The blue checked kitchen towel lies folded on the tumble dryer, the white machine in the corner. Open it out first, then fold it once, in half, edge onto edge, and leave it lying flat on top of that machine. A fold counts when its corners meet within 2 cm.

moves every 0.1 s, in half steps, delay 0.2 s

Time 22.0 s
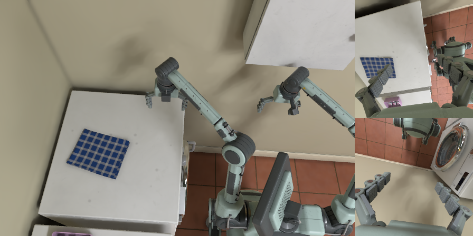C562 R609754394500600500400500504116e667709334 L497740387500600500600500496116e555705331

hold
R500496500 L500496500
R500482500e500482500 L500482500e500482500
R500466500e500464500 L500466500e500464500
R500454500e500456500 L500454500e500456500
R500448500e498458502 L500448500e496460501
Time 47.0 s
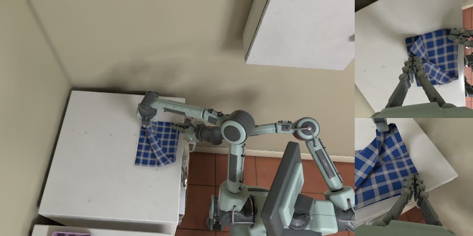C562 R508794393436562545558500582002e631738368 L474778388488598513598514487002e552688341

R502466502503500505500 L487484504502516511500e507496493
R502480500 L491490503503508507500e508498499
hold
R500500502
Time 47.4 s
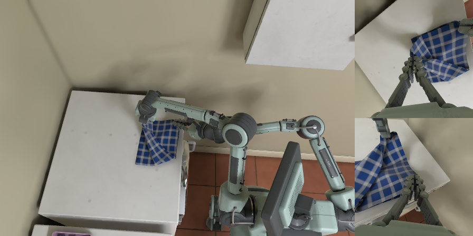C562 R508785394434558547558500582002e633735368 L471773388481597517594523474002e553687339

hold
hold
hold
hold
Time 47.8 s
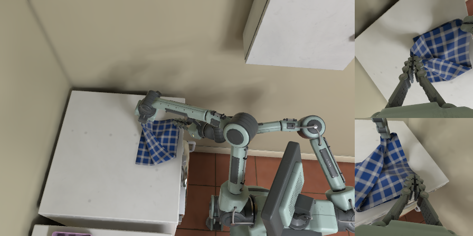C562 R508785394434558547558500582002e633735368 L471773389481597518594523474002e553687339

hold
R497494483502492502500
R492490464503480505500
R488490451503472505500
R485494445503468505500e515502507
R481504442501468504500e510502504
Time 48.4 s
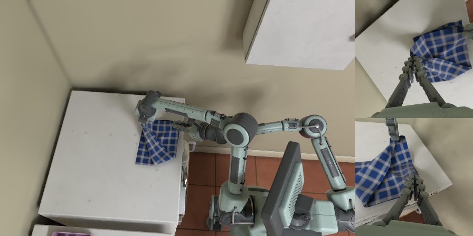C562 R507783387427556539547500588002e635736369 L471773389481597517594523474002e553687339

R481516442500468502500
R481530444500470500500
R484536451500476500500
R487540459500486500500
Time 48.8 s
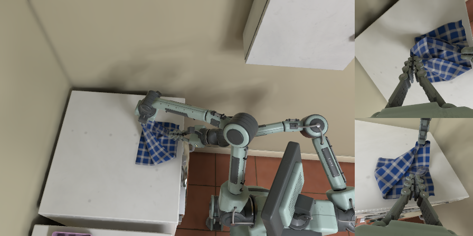C562 R503785376419554523528500596002e636736369 L471773389481597517594523474002e553687339

R491538470500494500522
R495524483
hold
hold
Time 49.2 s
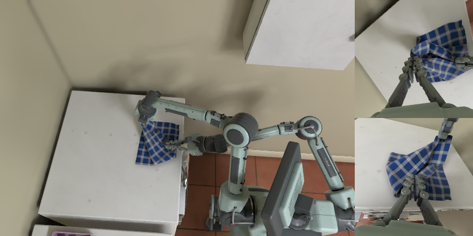C562 R501794368417554516519500598002e634742370 L471773389481597518594523474002e553687339

R502500500
hold
R502496500500498500496
R505476505498494498500
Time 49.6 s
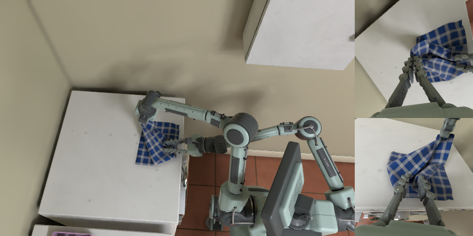C562 R501794368417554516519500598024e634743370 L471773389481597518594523474002e553687339

R512456514499490494500
R517454531501484492500
R519466546501478494500
R520482562499472494500
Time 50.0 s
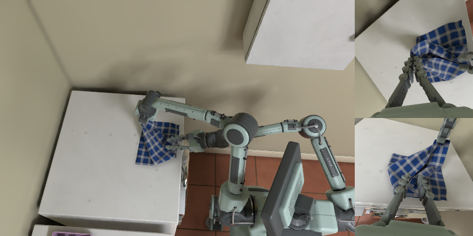C562 R503788370418557511513499599020e635738370 L471773389481597518594523474002e553687339

R522498575499468492500
R520514576499470492500
R513528567501474494500
R507536554503480496500
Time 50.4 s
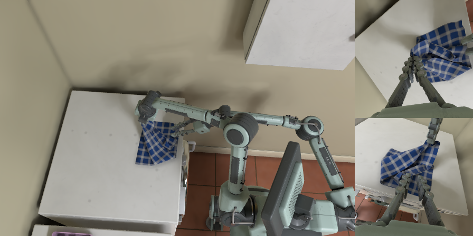C562 R507785385421562494492500600020e640750374 L471773389481597518594523474002e553687339

R501538541503488496500
R500528526502494498500
R498512510
hold
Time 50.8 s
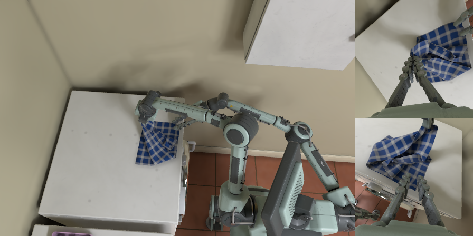C562 R509792395425564483479500598020e633761373 L471773389481597518594523474002e553687339

R500500500
hold
R500508498
R501522492
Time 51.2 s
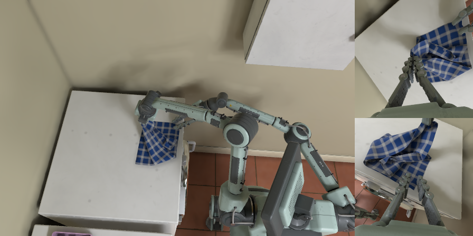C562 R509793396425564484478500598020e632762372 L471773389481597517594523474002e553687339

R503530492
R502528498
hold
R500512500
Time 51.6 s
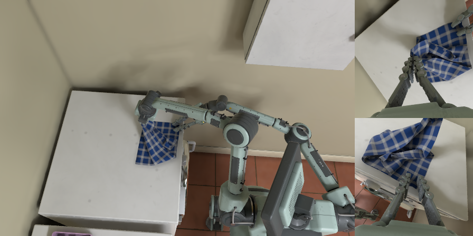C562 R509797395424563484479499598020e633764373 L471773389481597518594523474002e553687339

R500510500
R500508500
R500508500501500496490
R500506500500500498490
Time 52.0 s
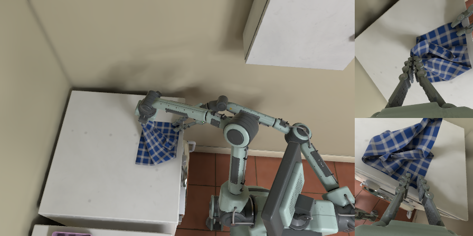C562 R509797395424563484479499598020e634765373 L471773389481597518594523474002e553687339

R500506500500500498490
L500500500
hold
R500506502500500498493
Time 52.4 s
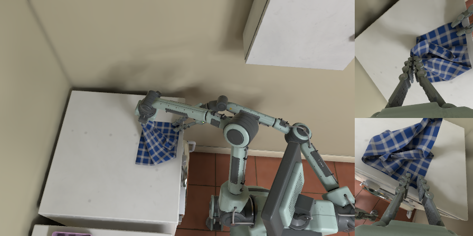C562 R509797395424563484479499598018e634764373 L471773389481597518594523474002e553687339

hold
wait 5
R502506500498500498495
hold
hold
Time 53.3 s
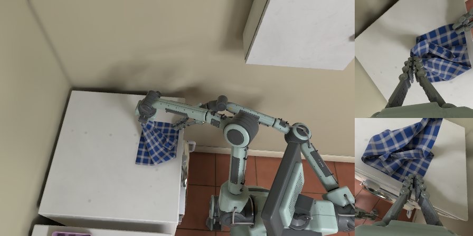C562 R509797395425564484479499598006e634764373 L471773388481597518594523474002e553687339

hold
hold
R500504500500500500500
hold
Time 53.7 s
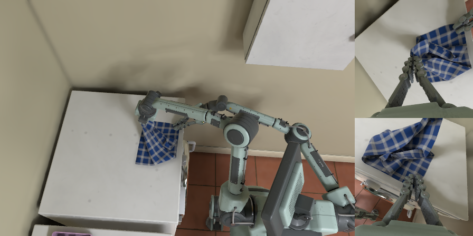C562 R509797395425564484479500598002e633764373 L471773388481597518594523474002e553687339

hold
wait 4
R500502500500500498527
R500500500
R500496498
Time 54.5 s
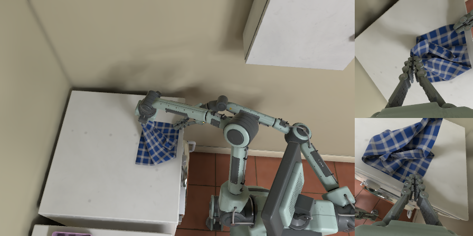C562 R509797395425564484479499598001e634764373 L471773389481597518594523474002e553687339

R499492494
hold
hold
hold
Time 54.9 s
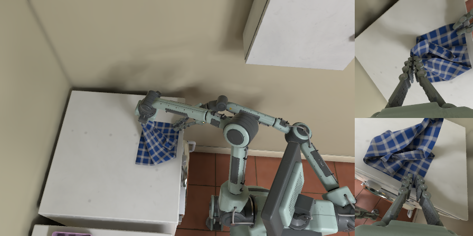C562 R509796394425564484479500598022e634763373 L471773389481597518594523474002e553687339

hold
R500504498
R501516496
R500520498
R500518498
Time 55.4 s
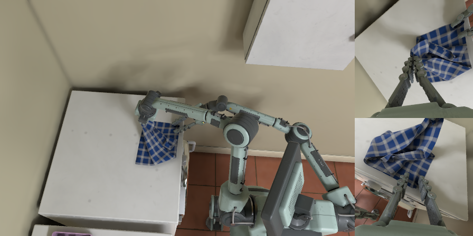C562 R509796394425564484479500598028e634763373 L471773389481597518594523474002e553687339

R500514498
R500512498
R500510500498498498490
R500510498498498498490
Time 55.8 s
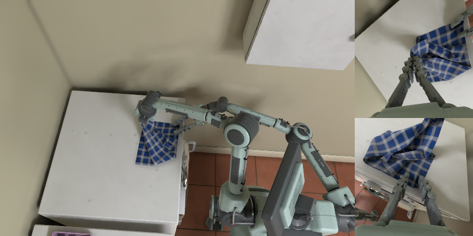C562 R509797394424563484479499598028e635764373 L471773388481597518594523474002e553687339

R500508498501500496490
hold
hold
hold
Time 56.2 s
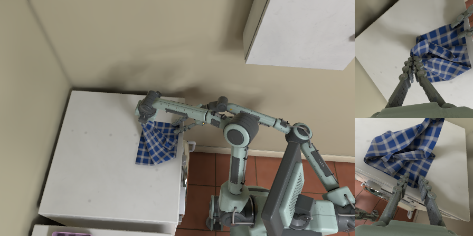C562 R509797394424564484479499598028e634764373 L471773388481597518594523474002e553687339

hold
hold
R500508500498498498490
R500508500500500498491
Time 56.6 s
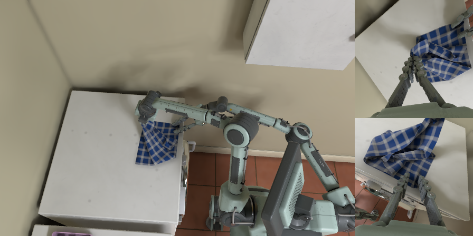C562 R509797393425564484479499598019e634764373 L471773388481597518594523474002e553687339

R500508500500500500491
hold
hold
hold
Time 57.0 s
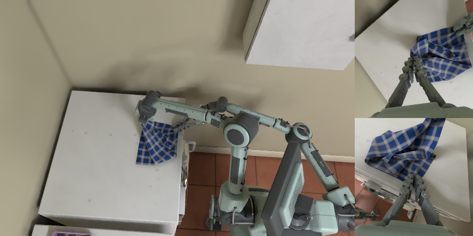C562 R509797393424563484478499598006e634765373 L471773388481597518594523474002e553687339

hold
hold
R500506500500500498495
hold
hold
R502506502
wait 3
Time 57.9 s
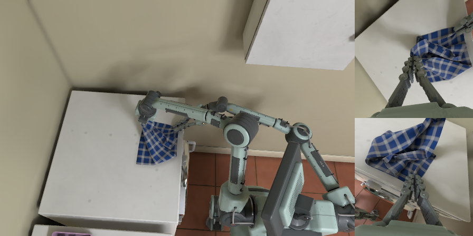C562 R509797393424563484478499598002e634764373 L471773388481597518594523474002e553687339

hold
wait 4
R500474502500508500500 L483482507504492501500
R500440502499516504500 L463460514510482502500
R498412502499522508500 L451444516514474502500
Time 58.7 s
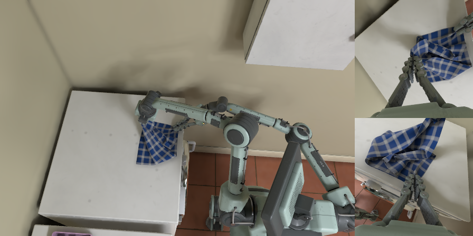C562 R509797394424563484478499598002e634764373 L471773388481597518594523474002e553687339

R497400504498526510500 L446438519516470503500
R497396506498526510500 L441436523518470503500e479504505
R497400508498526512500 L439434522519470505500e475504502
R496408512502526514500 L439434524523472508500e478502498
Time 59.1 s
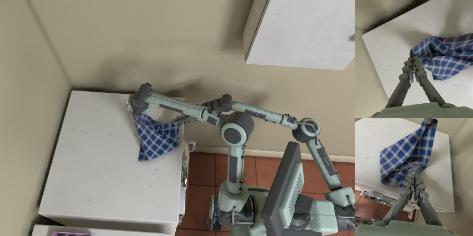C562 R508777394419559498497499600002e640749374 L459760393476594523597526497002e549688341

R497414518504524515500 L438436528527476509500
R497418520504522515500 L438438528529478509500
R495422517504524515500 L440440528529478509500
R495420517504524515500 L440438528529478511500
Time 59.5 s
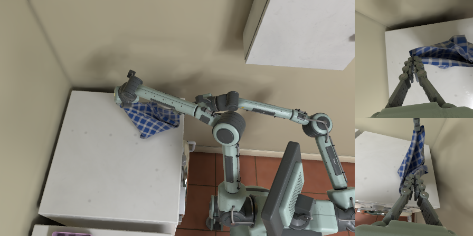C562 R508759397415552512514499599002e642738372 L448748398467589532594528518002e544689341

R497420518504522515500 L440436528529478511500
R497420520504522515500 L440436528531478509500
R496422522504524515500 L442438531531478509500e476508500
R498426526506520515500 L450440534531482509500
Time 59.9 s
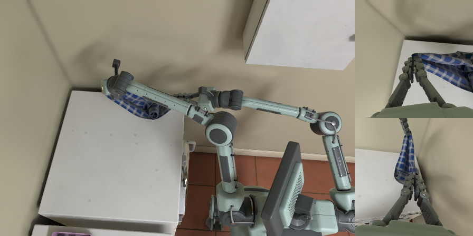C562 R507739401414540530532499595002e642722365 L433732405454577545586527542002e537691342

R498430534508518515500 L459442538533484512500
R499432540510516516500 L465444541533486512500
R499432542510516516500 L467444541533488510500
R499434542510516516500 L467444541535488510500
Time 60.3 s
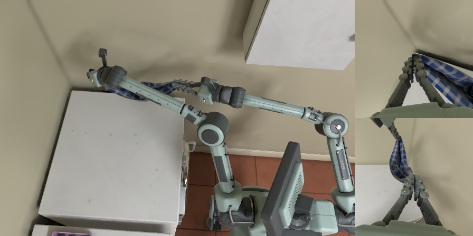C562 R506725407415531543545500589002e641715360 L423721411444564553579522558002e534693343

R499438544510514516500e477486478 L468448543533488510500
R501452553510514516500e478496486 L477460553529490509500
R502468559511512516500e478508496 L486470558525494510500
R503482557510510514500e479514503 L492482558521496510500
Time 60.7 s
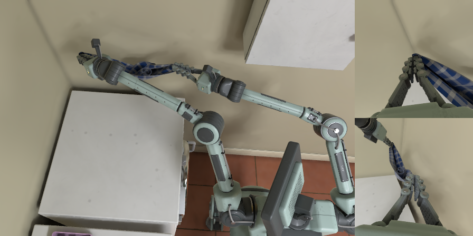C562 R506711416417518554554500584002e636712356 L416709421435546561572511569001e530696345

R502488547509506510500e483518505 L498490546515498507500
R502494527505504507500e489512502 L500494526
R503498509
L500498498502500500500
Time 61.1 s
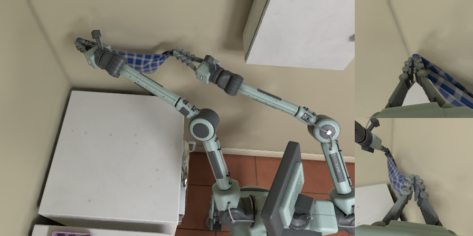C562 R506706429420505560560499580002e632715356 L414704433430531565569504572001e528701350

hold
L500500500
hold
hold
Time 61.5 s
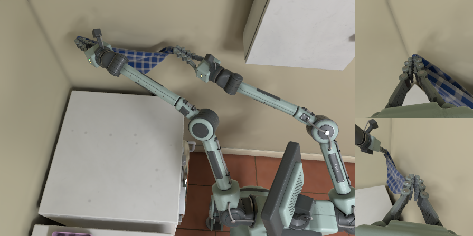C562 R507706429421504561561500579002e632715356 L414704433430531565569504572001e528701350

hold
hold
hold
hold
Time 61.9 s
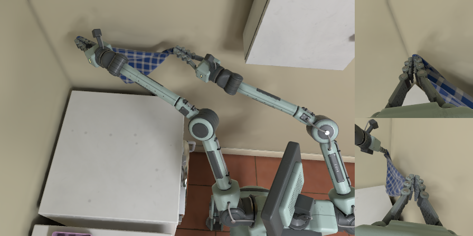C562 R507706429421504561561500579002e632715356 L414704434430531565569504572001e528701350

hold
hold
hold
hold
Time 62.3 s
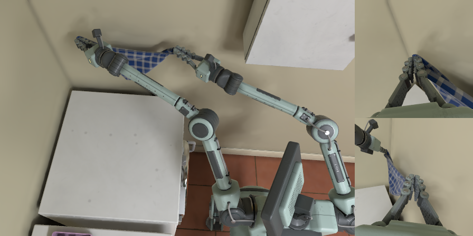C562 R507706429421504561561500579002e632715356 L414704434430531565569504572001e528701350

hold
hold
hold
hold
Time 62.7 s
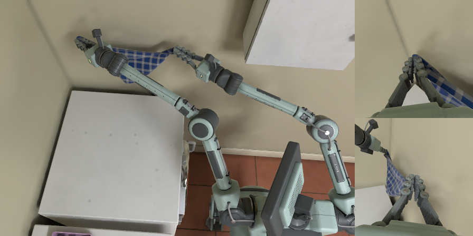C562 R507706429421504561561500579002e632715356 L414704434430531565569504572001e528701350

hold
hold
hold
hold
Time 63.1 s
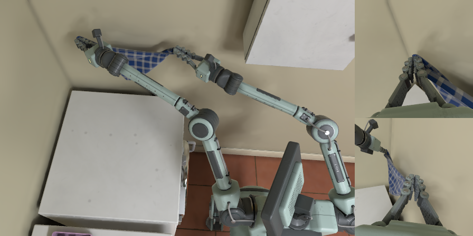C562 R507706429421504561561500579002e632715356 L414704434430531565569504572001e528701350

hold
hold
hold
hold
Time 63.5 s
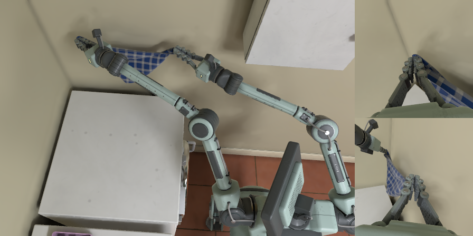C562 R507706429421504561561500579002e632715356 L414704434430531565569504572001e528701350

hold
hold
hold
hold
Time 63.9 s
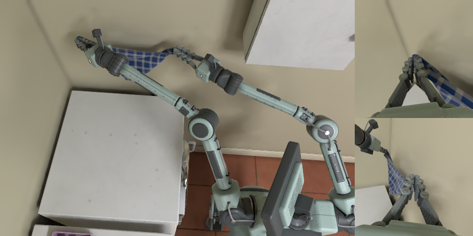C562 R507706429421504561561500579002e632715356 L414704434430531565569504572001e528701350

hold
hold
hold
hold
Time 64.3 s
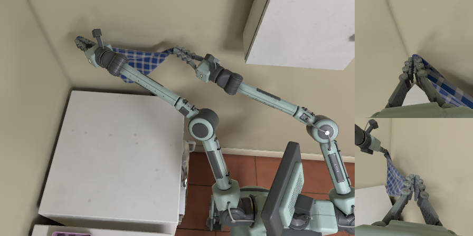C562 R507706429421504561561500579002e632715356 L414704434430531565569504572001e528701350

hold
hold
R499532480 L502530478500498500500
R499566457 L506562454e520452453
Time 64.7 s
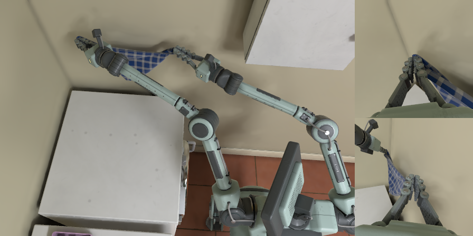C562 R507706429421504561561500579002e632715356 L414704434430531565569504572001e528701350

R497574447 L511576447e506444428
R497574447 L511576447e483454418
R496576449 L509578447e461464404
R497548467 L506552465e470482436
